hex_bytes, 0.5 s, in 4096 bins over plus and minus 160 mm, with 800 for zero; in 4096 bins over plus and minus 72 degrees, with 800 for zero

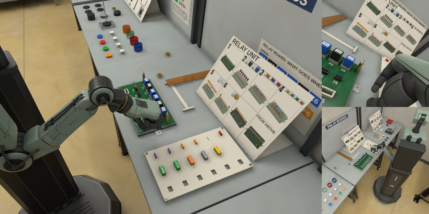R -46 697 599, 6 100 2, 97 -7 22, 5, tips 19 39 149, 21 73 150, 8 52 89, -13 48 80. Base. Camera 784, 0 71 71, 100 1 0

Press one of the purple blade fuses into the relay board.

3E98099AB81E8047EFF57800800800800800800800800800800800800800800800
